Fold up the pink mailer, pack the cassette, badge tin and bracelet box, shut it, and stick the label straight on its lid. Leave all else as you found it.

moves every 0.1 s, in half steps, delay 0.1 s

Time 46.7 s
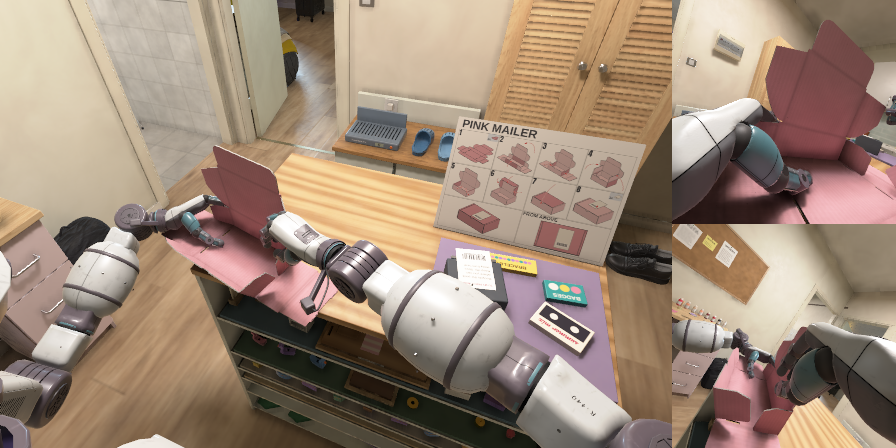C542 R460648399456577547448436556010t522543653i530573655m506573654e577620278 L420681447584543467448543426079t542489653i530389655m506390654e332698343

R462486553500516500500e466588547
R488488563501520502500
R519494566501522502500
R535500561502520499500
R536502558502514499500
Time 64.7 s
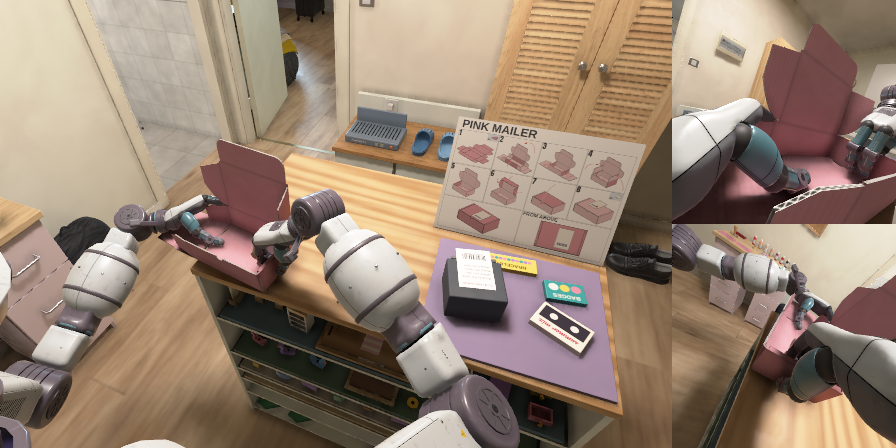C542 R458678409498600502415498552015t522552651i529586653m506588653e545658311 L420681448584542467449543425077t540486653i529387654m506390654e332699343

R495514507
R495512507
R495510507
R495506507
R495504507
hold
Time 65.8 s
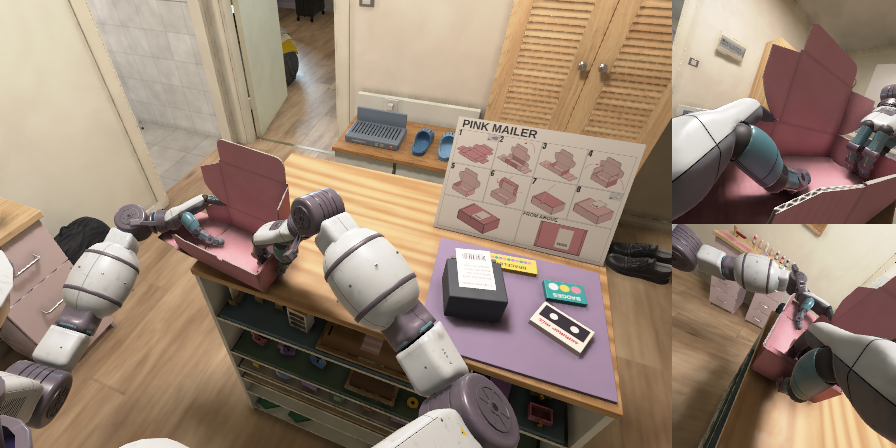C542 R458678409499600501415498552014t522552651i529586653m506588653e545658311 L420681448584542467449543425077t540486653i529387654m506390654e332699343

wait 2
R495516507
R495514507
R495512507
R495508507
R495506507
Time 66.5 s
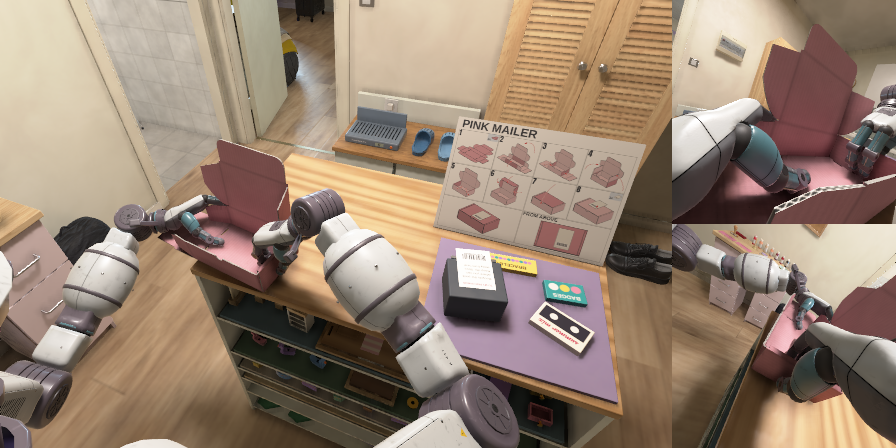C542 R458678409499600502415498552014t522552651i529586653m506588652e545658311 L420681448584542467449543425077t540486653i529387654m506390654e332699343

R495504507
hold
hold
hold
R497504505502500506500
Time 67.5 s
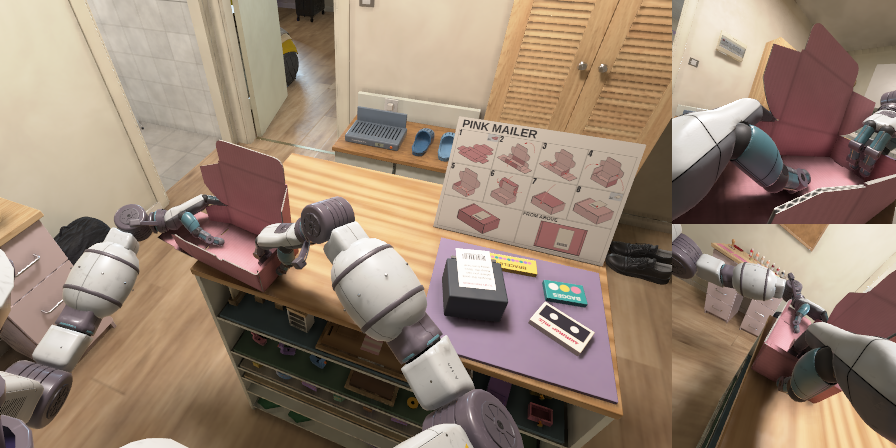C542 R458678408488599507415486551012t522553651i529584653m506587652e546663304 L420681448584542467449543425077t540486653i529388654m506390654e332699343

hold
hold
R492504506500500503500i500490498
hold
hold
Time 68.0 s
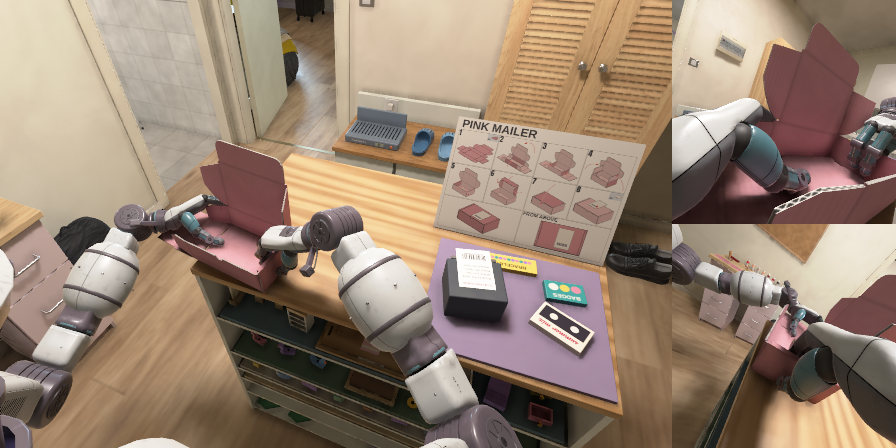C542 R458679408483598510416480550011t522554651i529584654m506587652e547664301 L420681448584542467449543425076t540486653i529388655m506390654e332699343

hold
R495504507
R498504504
R500504503
R500504503t502518492i500490497
R500504503t502519492i500487497m500498500
hold
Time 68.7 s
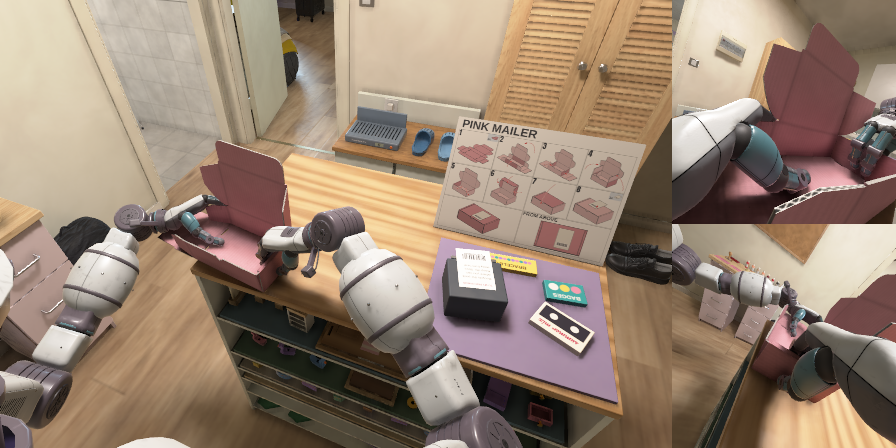C542 R459679408482598511416479550009t522556650i530584654m506587652e547664300 L420681448584542467449543425076t540486653i529388655m506390654e332699343

hold
Rt502519492i500486496m500497499
hold
hold
hold
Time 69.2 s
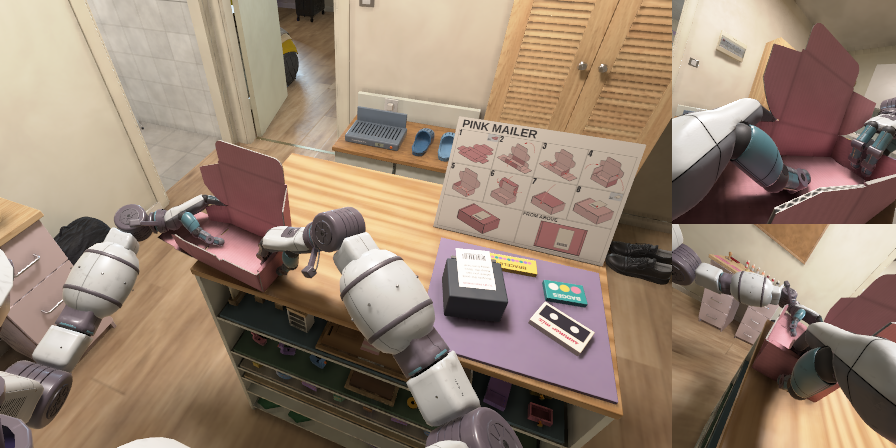C542 R459679408482598511416479550006t523557650i530582653m506585652e547664300 L420681448584542467449543425076t540486653i529388655m506390654e332699343

Rm500499500
R495502504500500500500
R494502505497500492500
R492502506489500483500
R491502507487500480500i500488497m500498500
R491504507487500480500t502518493
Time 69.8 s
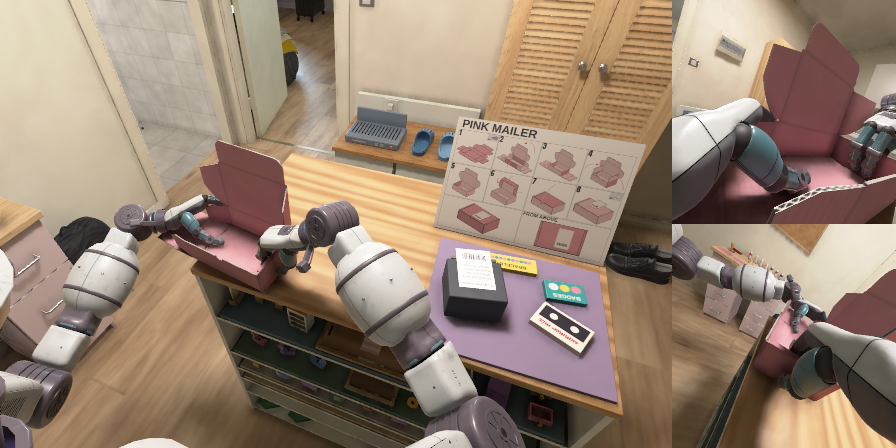C542 R459679408492600505415491551005t522558650i530581653m506584652e547661306 L420681448584542467449543425076t540486653i529388655m506390654e332699343

R493510508492500486500
R495518507495498494500t502519492
R497526505i499489497
R497532505t502520491i499490497
R497532505
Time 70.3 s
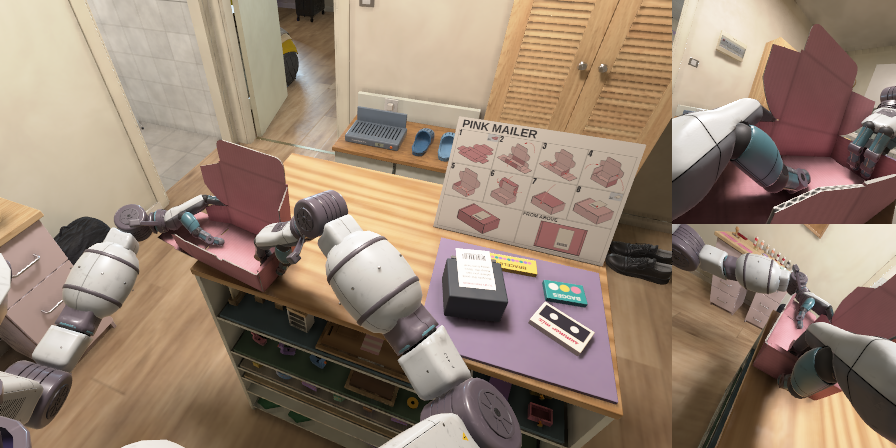C542 R459679408498600502414497551004t522558651i530581653m506583652e546659309 L420681448584542467449543425076t540486653i529388654m506390654e332699343

hold
hold
L508496501497510502500
L507472505488518504500
L485462522488518504500
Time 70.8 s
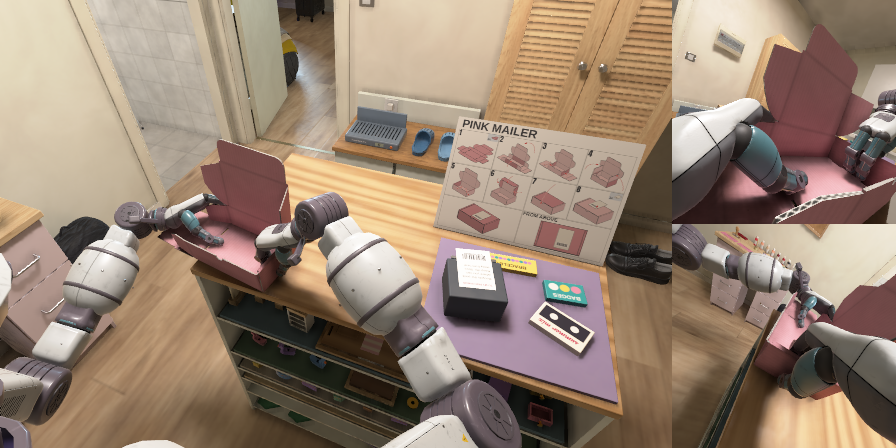C542 R459680408498600502414497551004t522558651i529581653m506583652e546659309 L420677448582541460445538426079t529489654i529389655m506391654e331696348

L457470539494514505500t492507499i501497500m500496500
L428480554i500499500m500498500
L414490562500502500500t499505500i500496500m500495500
L410494566t500507500i500494500m500494500
L419494562
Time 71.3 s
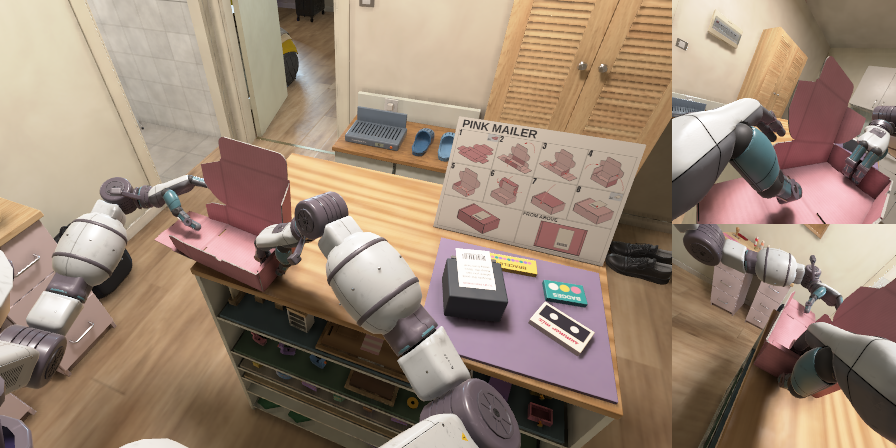C542 R459680408498600502414497551004t522559650i529582653m506584653e546659309 L402671460579540453440535428093t521499653i530385655m506385655e326685361

L450498540
L482502516
hold
hold
hold
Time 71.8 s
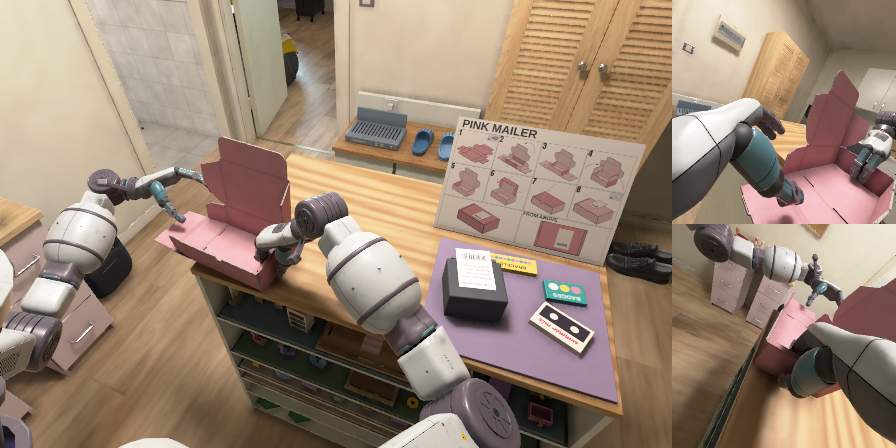C542 R459680408498600502414497551004t522559650i529582653m506584653e545659309 L395671465579540453440535428100t521502653i530382655m506382654e325682365

hold
L500504503
L498506501
hold
L500504503
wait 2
R497508502 L496504508514504502500t500496500i500502500m500504500
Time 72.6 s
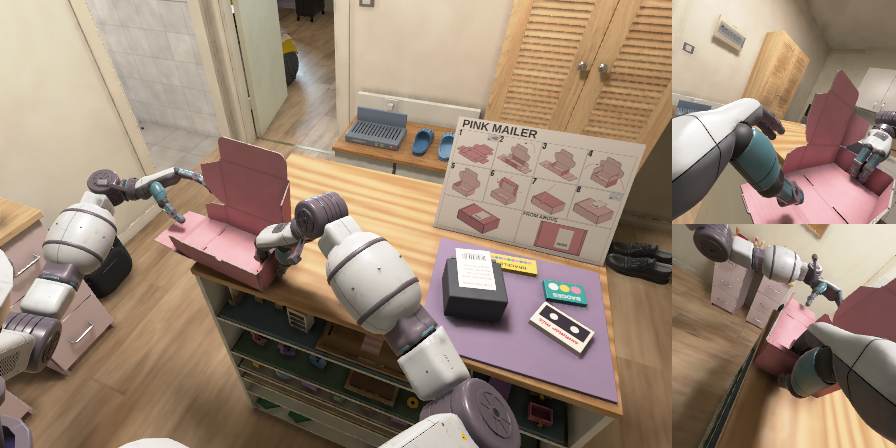C542 R459680408498600502414497551004t522559650i529582653m506584653e545659309 L395671465579541453440535428100t521502653i530382655m506382654e324682365

R498498504 L490504513527508502500t500492500i500506500m500507500
R499498508499496498500 L488502514532510502500t500490500i500509500m500510500
R501498514500492500500i500487497m500496499 L487502513532510502500t500489500i500510500m500510500
R503498520500486500500 L487500510534510501500t500489500i500510500m500511500
R505500526500484500500 L487502510532510502500t500489500i500511500m500511500
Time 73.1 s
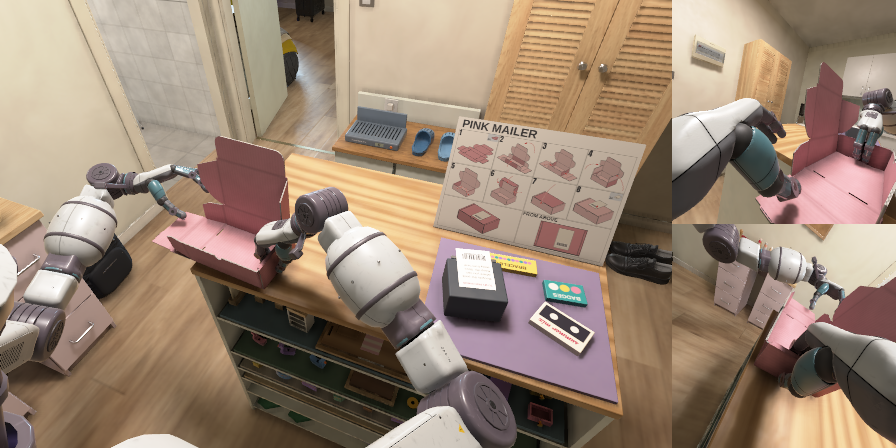C542 R459679411498600501411498546004t522559650i530583653m506585653e544658313 L391672468574554461434552446073t522488653i530395655m506396654e326678370

R504500525500486500500 L489502511534510504500t500490500i500511500m500511500
R502502519500488500500 L489502511534510504500t500491500i500511500m500511500
R502508509 L489500511532510502500t500491500i500511500m500511500
R501514502 L489498511532510502500t500491500i500511500m500511500
R500518497 L489500511532508502500t500491500i500511500m500511500
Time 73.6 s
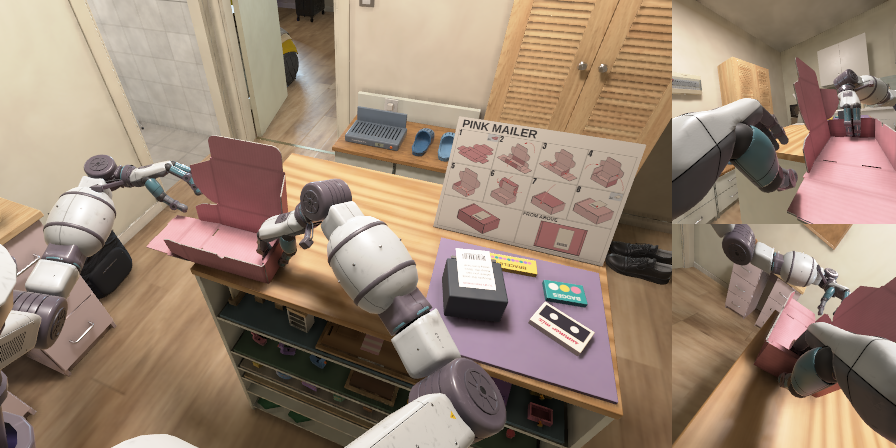C542 R460680415497600501408497538004t522559650i530583653m506585653e542657316 L388672472570566474429564471040t522474653i530412655m506414655e327674374

R502522499 L489500511532510502500t500490500i500511500m500511500
R502522499 L487502513532510502500t500490500i500507500m500505500
R502522499498500497500 L488502514532510502500t500490500i500507500m500505500
L491500515532510502500t500499499i500504499m500502499
L491500515531508504500t501491497i500510497m500507498
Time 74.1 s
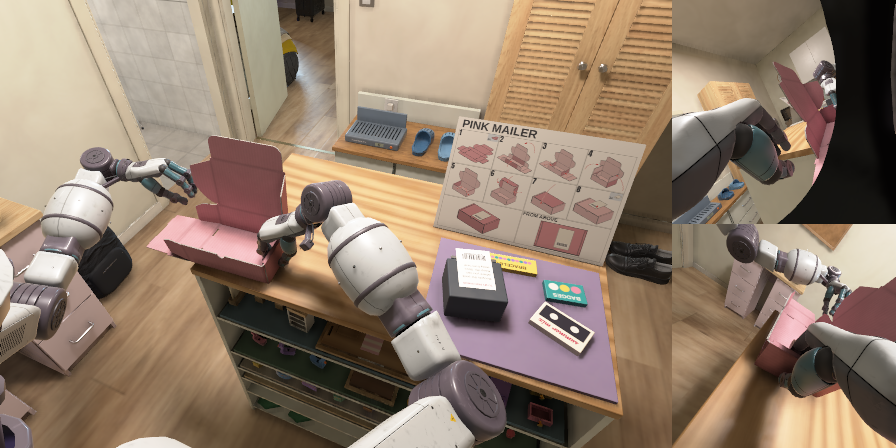C542 R460680415497600501408497538004t521560650i530583653m506585653e542657316 L385672476568573490426568498015t522461653i530425655m506425655e327671378

L493502508520504502500t500498500i500502500m500502500
L498502504
Lt499500501
Lt500495498i500504498m500502499
Lt500499500i500499500m500499500
Lm500499500
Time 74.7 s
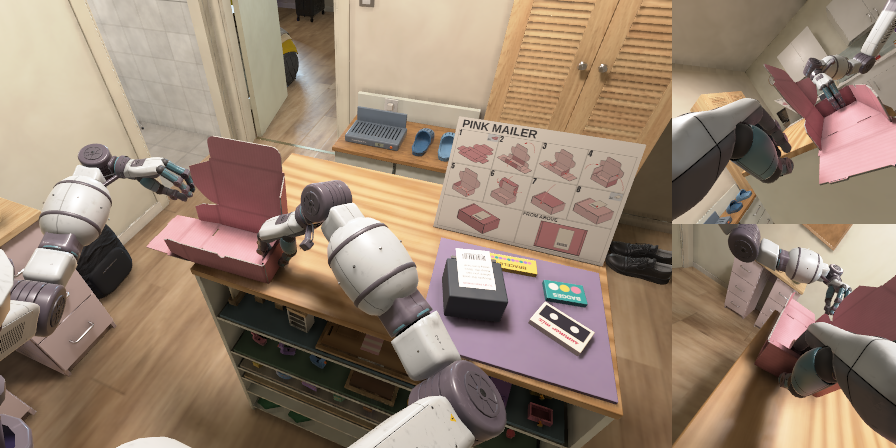C542 R460680415497600501408497538004t521560650i530583653m506585653e542657316 L384672477567574495426567506006t522455652i530430654m506428654e327670378

Li500497501m500499501
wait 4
L501500502
hold
hold
L500502503
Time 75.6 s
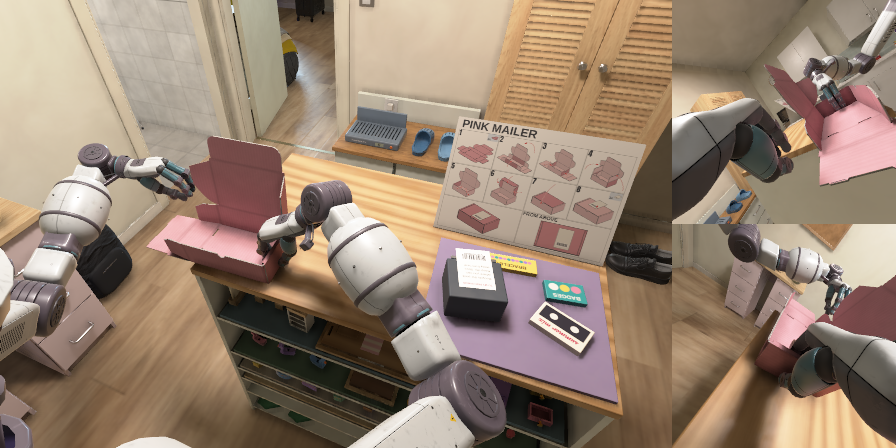C542 R460680415497600501408497538004t521560650i530583653m506585653e542657316 L384672477567574495426567506010t522457653i530427655m506427655e327670378

hold
Le493494501
Le474486500
Le455476497
Le446472499
Le447468501
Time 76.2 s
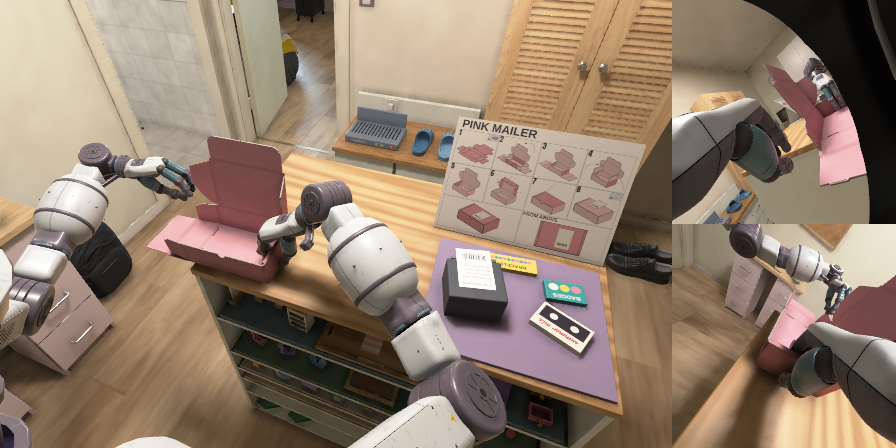C542 R460680415497600501408497538004t521560650i530583653m506585653e542657316 L384672477566575495426567506010t522457653i530427655m506427655e319665378

L501502502e452466500
Le453462502
Le454460503
Le460460504
Le465460504
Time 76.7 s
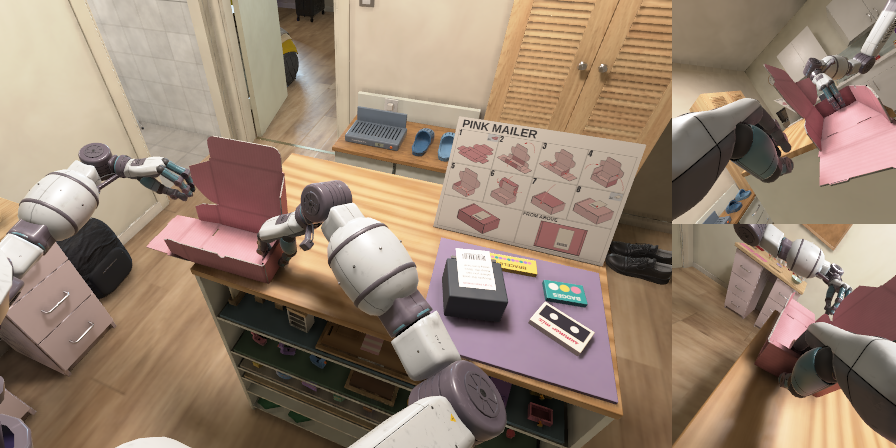C542 R460680415497600501408497538004t521560650i530583653m506585653e542657316 L384672477566575495426567506010t522457653i530427655m506427655e306655378

Le467458506
Le471458508
Le473458508
Le476456509
Le481462508
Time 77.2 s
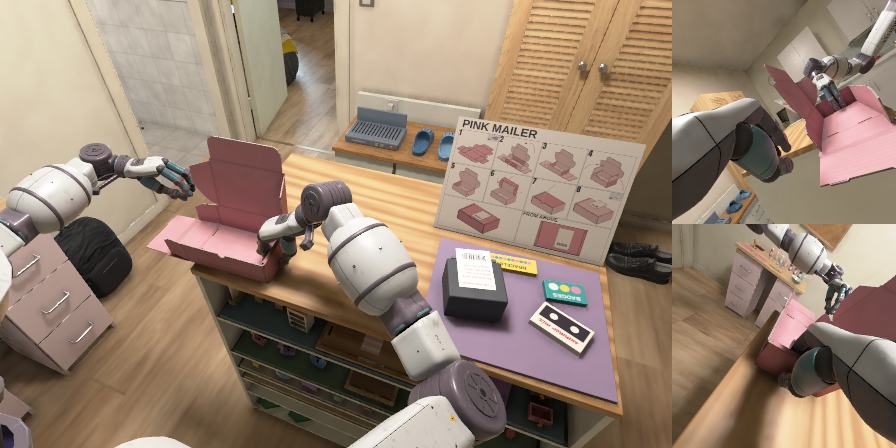C542 R460680415497600501408497538004t521560650i530583653m506585653e542657316 L384672477567574495426567506010t522457653i530427655m506427655e299644380

hold
hold
L501504502500502500500
hold
hold
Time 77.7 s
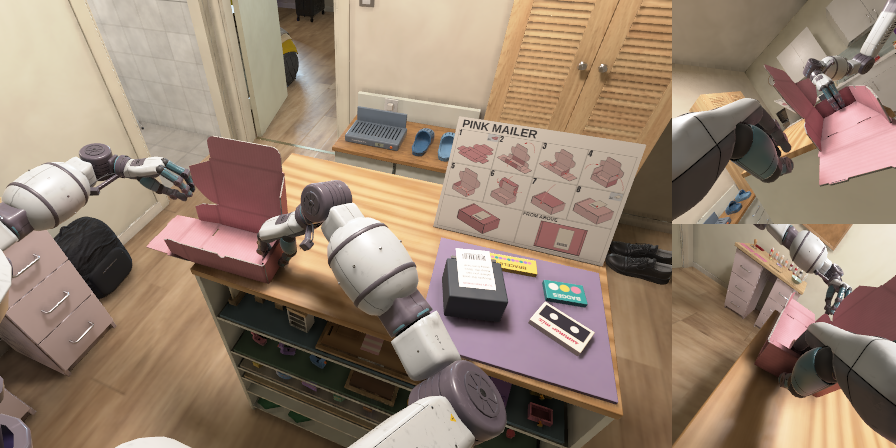C542 R460680415497600501408497538004t521560650i530583653m506585653e542657316 L384672476567574495426567506010t522457653i530427655m506427655e298641380

L529514485500496497500
L558526467499494496500e491538472
L563530453499494496500e487542467
L546522451501496494500
L519512450
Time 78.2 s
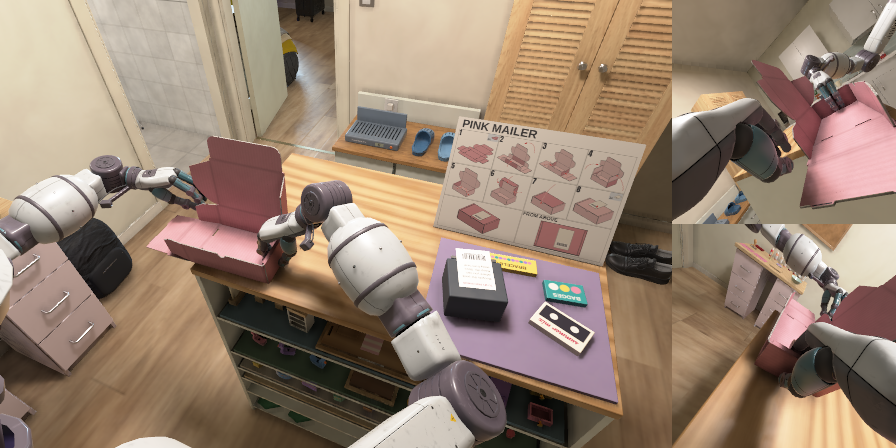C542 R460680415497600501408497538004t521560650i530583653m506585653e542657316 L396676468569573497428569503010t522457653i530427655m506427655e294648374

L496506447e461510460
Re502500499 L488502449e463510456
L492504448e465506459
L510500454
L525502460
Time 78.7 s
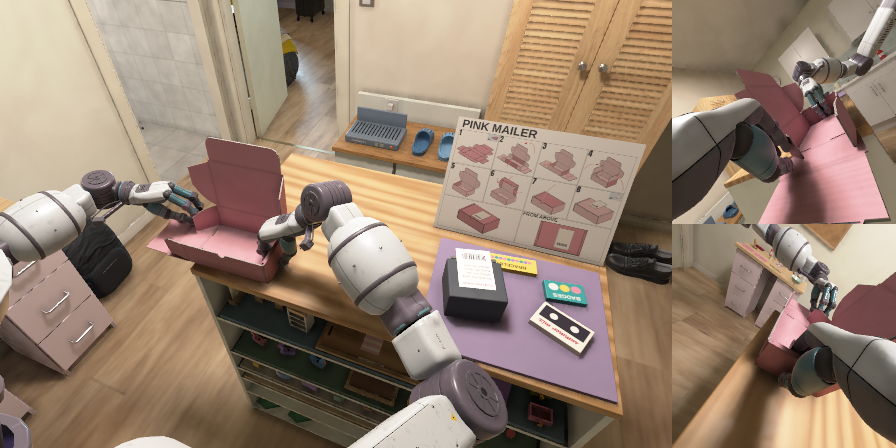C542 R460680415497600501408497538004t521560650i530583653m506585653e542657316 L395677453569572498428569503010t522457653i529427655m506427655e285649363

L537502466i501500500
L541502471
L545500477
L549500482e508506507
L550500489500498500500e509504508
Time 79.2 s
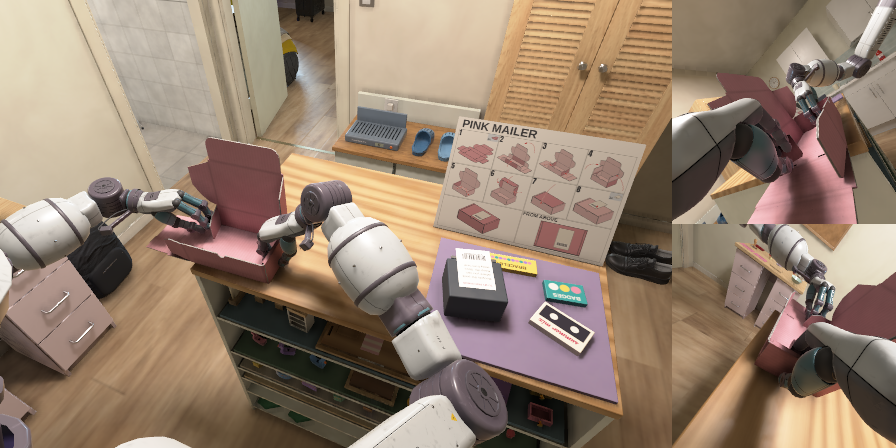C542 R460680415497600501408497538004t521560650i530583653m506585653e542657316 L406676445569572497428569503009t522457653i530427654m506428654e285651362

L549498494500494500500i499500500e511506507
L547496498500492500500m500498500
L537498499500490500500
L508492478500492500500
L474488454
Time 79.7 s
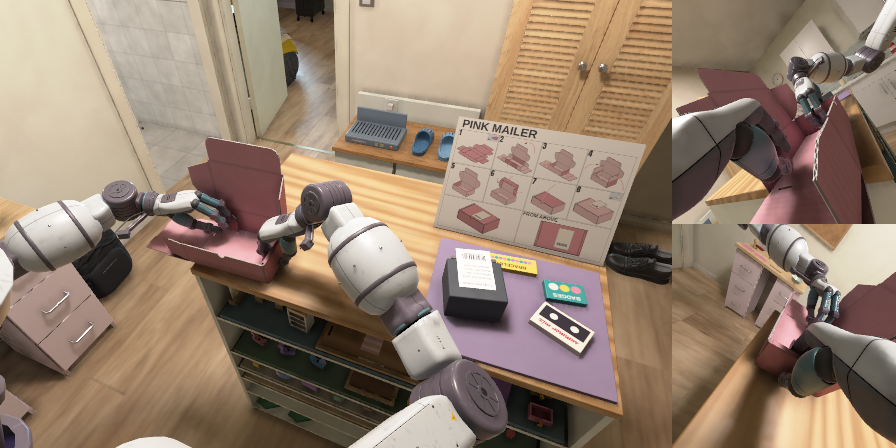C542 R460680415497600501408497538004t522560650i530583653m506585653e542657316 L416675443569572502428569498010t522457653i529427654m506426654e285651362

L448486454500506503500m499499500e447460468
L440490466501516507500m499500500e459454484
L435494485500522513500
L430500499500528516500m501501500
L422504513500528520500
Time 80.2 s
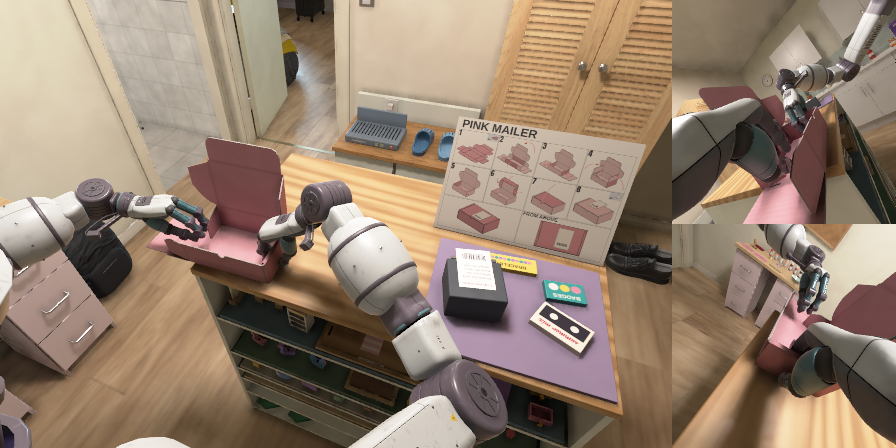C542 R460680415497600502408497538004t521560650i530583653m506585653e542657316 L399672434563578494423563509010t522457653i529427654m505426654e275641358

L413504522502524522500e499466521
L409504526503522523500e500466520
L412506521503522523500e501472517
L426510490503522520500e487466503
L443512453503520520500
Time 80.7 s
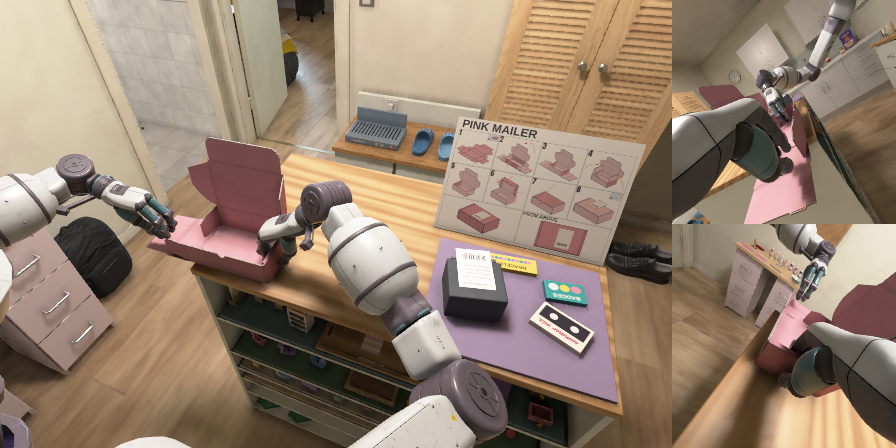C542 R460680415497600501408497538004t521560650i530583653m506585653e542657316 L376674436545588486417548528010t522457653i529427654m506427654e274632361

L456510428505518519500
L472512423504514515500
L514510440502508509500
L554508468
R500522500 L562506505498502501500
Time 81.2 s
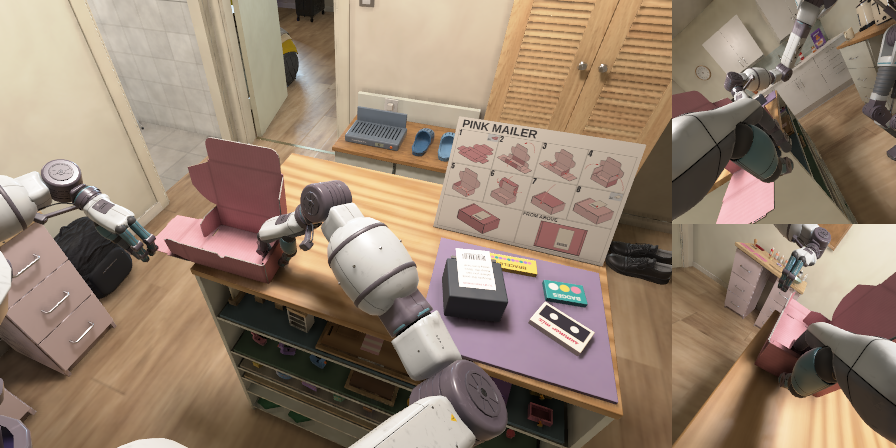C542 R460680415497600502408497538004t521560650i530583653m506585653e542657316 L375676420534593485415537538010t522457653i529427654m506427654e267625356

L546504533
L534500547e541536536
L530502548
L535502538m499500500
L541502526
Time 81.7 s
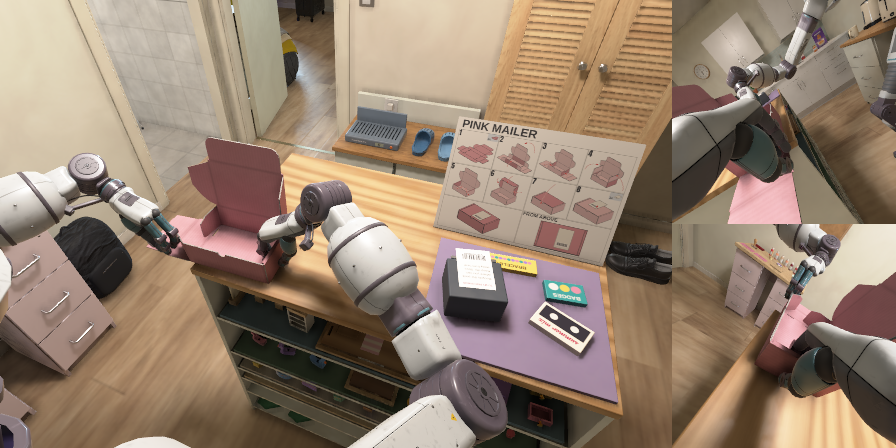C542 R460680415497600501408497538004t521560650i530583653m506585653e542657316 L385676429534593484416538538010t522457653i529427654m506427654e278635365

L530502515
hold
Lm500499501
Lm500498501
hold
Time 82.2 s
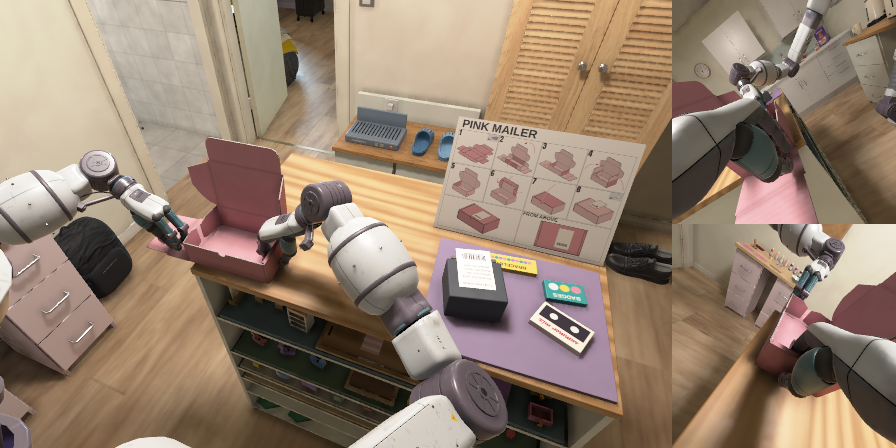C542 R460680415497600501408497538004t521560650i530583653m506585653e542657316 L389676431534593485415537538010t522457653i529427654m505427655e281637367

L504502502
L522502505
L542502508
L551502506
L552502498
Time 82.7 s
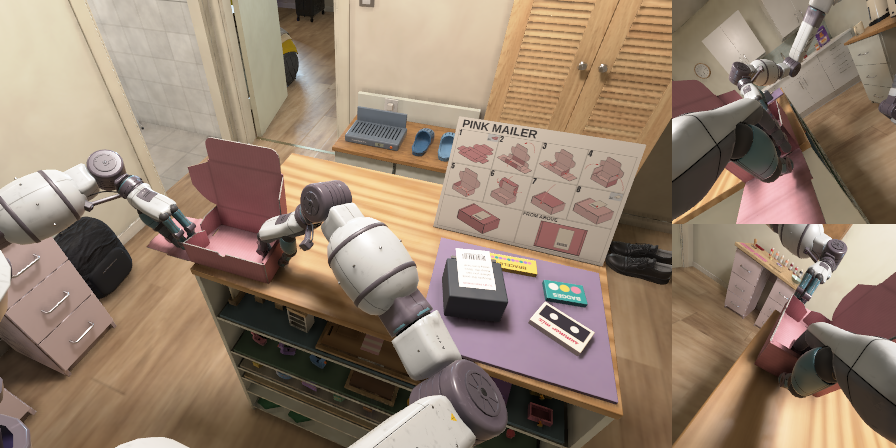C542 R460680415497600501408497538004t521560650i530583653m506585653e542657316 L396677431534593485415537538010t522457653i529427654m506427655e285640370

L548502490e518508514
L547502486
L544502481i501498500m500501499
L535496480500498500500i501498501
L518464491501488502500i501498501m500501500
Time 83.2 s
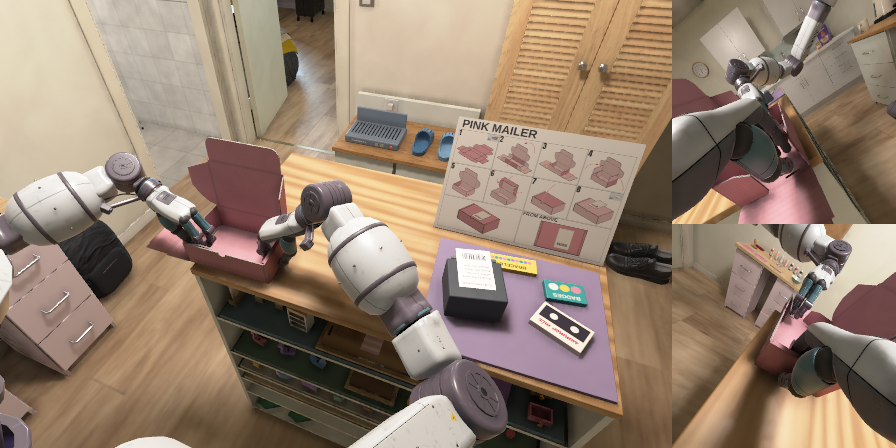C542 R460680415497600501408497538004t521560650i530583653m506585653e542657316 L407676427534593485415537538010t522457653i530427654m506427654e289643373

L501432502502480503500i500498501
L478424515502480503500e463450491
L456438525502486503500
L432460536501494504500i500501500
L414476542500502503500
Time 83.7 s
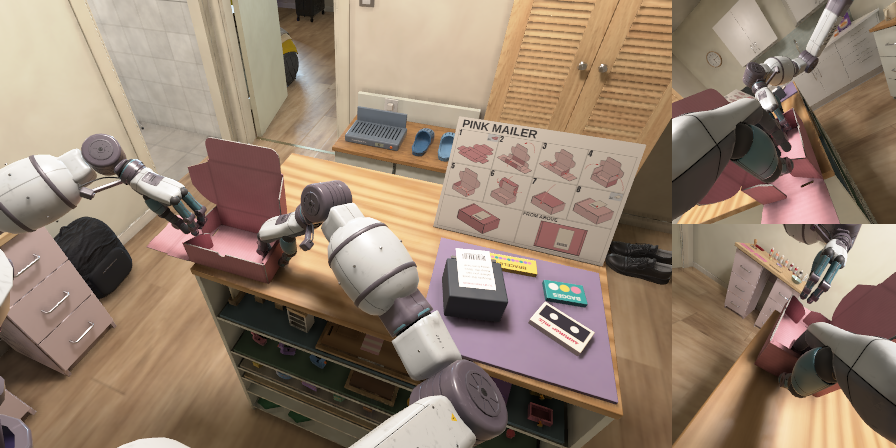C542 R460680415497600502408497538004t521560650i530583653m506585653e542657316 L399660431531595491409533527011t522457653i530426655m506427655e281632370

L406482546500506503500i500501499
L412484544498506501500e486476496
L448492544494508489500
L485502545489510476500
L507508545485512468500
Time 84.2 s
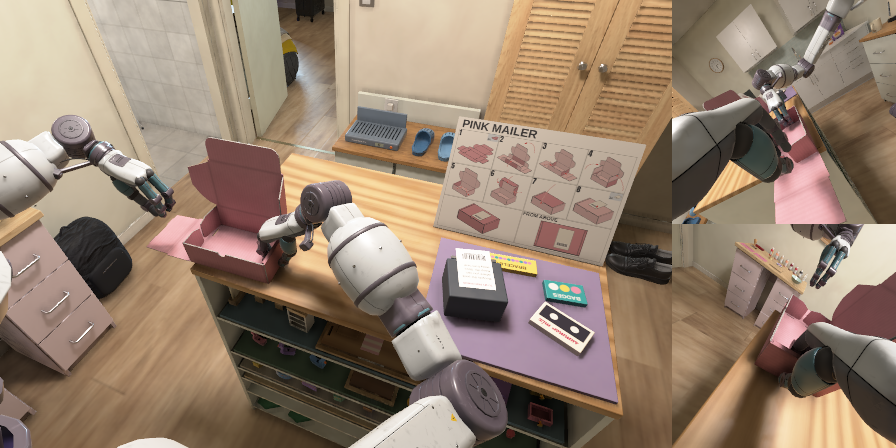C542 R460680415497600502408497538004t521560650i530583653m506585653e542657316 L382656442539591486414541531010t522457653i530427654m506427655e281631371

L512508544485512468500
L512508544487512467500
L513508546487512467500
L521506562489508476500
L529506582493506488500e596506564
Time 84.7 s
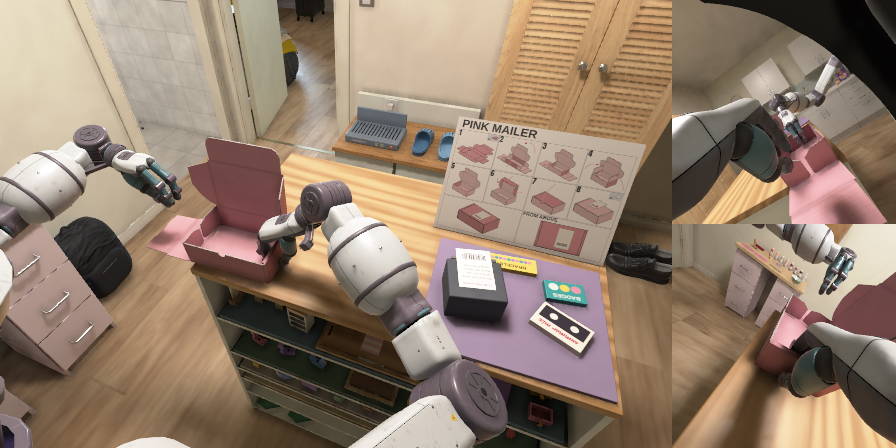C542 R460680415497600502408497538004t521560650i530583653m506585653e542657316 L386656454561574471434568532010t522457653i530427654m506427655e299644381

L533506596e608482575
L538502597500500500500e612470575
L555502556e579482545
L565502508e530504512
L538504470e479520483
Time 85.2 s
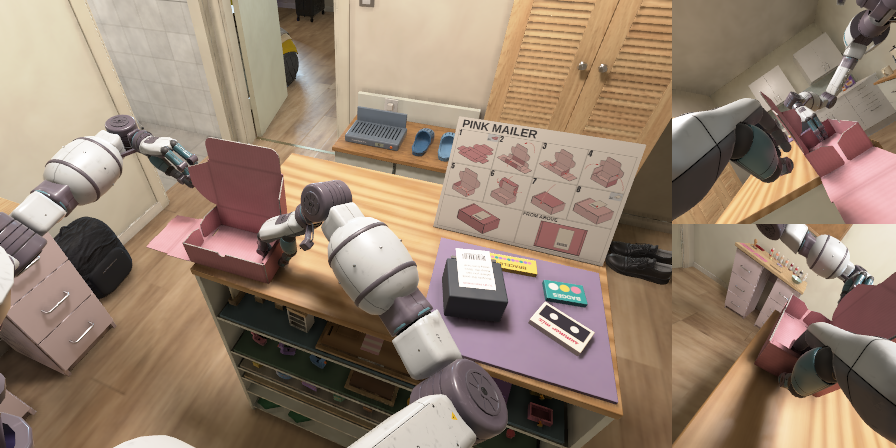C542 R460680415497600501408497538004t522560650i530583653m506585653e542657316 L398656470562572469436570532010t522457653i530427654m506427655e321640394

L506502452e448522467
L489502447e439520461
L493504449e443518461
L507504454499488498500i500499501
L519502460499478498500
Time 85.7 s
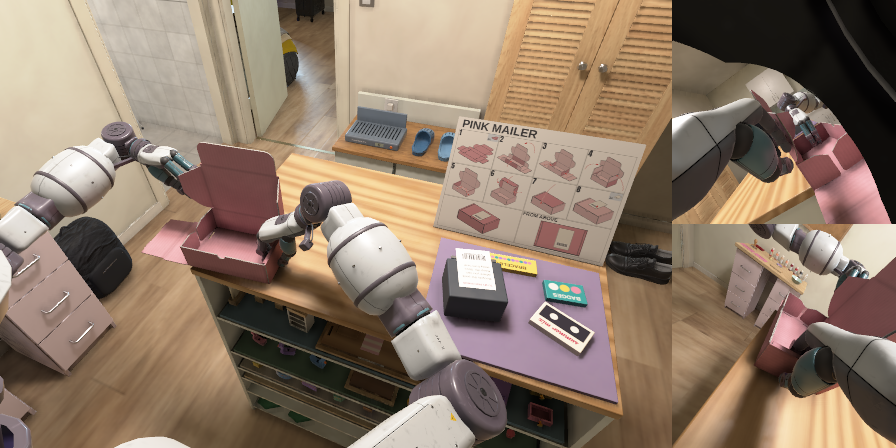C542 R459680415497600502408497538004t521560650i530583653m506586653e542657316 L399656457563572472434569529009t522457653i530429654m506427655e306645384

L528502465500476497500
L532502470500478500500i500496501
L503500462501484504500
L465496449502492509500i500495501e421468448
L435480447503492508500i500496501m500498500
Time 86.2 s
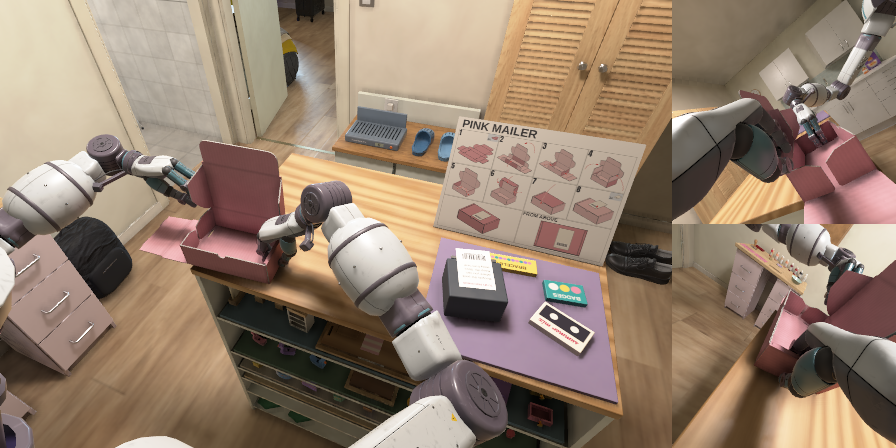C542 R460680415497600502408496538004t521560650i530583653m506586653e542657316 L400656447564575483427566519009t522457653i530427654m505428655e289644372

L427466456501492504500
L452478474i500500501
Li500502499
hold
hold
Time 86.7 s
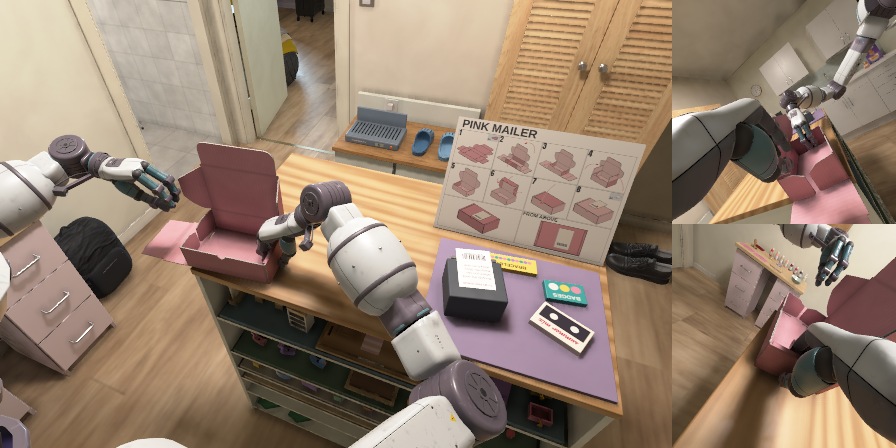C542 R459680415497600502408497538004t521560650i530583653m506586653e542657316 L389651440563577486425564516010t522457653i530427654m505426654e278637364

L500500503500500500500
hold
L478508502499502498500t500505500i500496500m500496500
L437522501498504494500t500508500i500492500m500492500e478490479
L407532502498506491500t500511500i500489500m500490500e478504469
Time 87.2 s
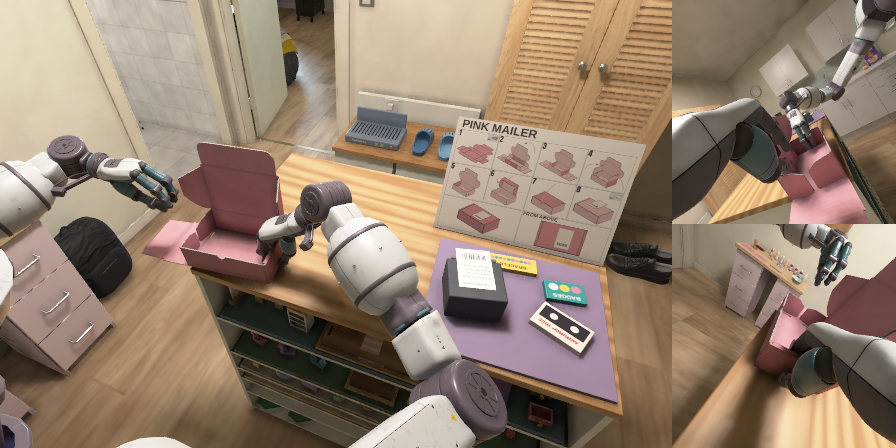C542 R460680415497600502408497538004t521560650i530583653m506586653e542657316 L383652440564575485427566517018t522461653i530423654m505422654e275636361

L400538502497506490500t500511500i500489500m500489500e495538468
L407550507496506488500t500509500i500491500m500492500e511558476
L417564517496506488500e527566489
L423576522496506488500e538568500
L427582524493506488500
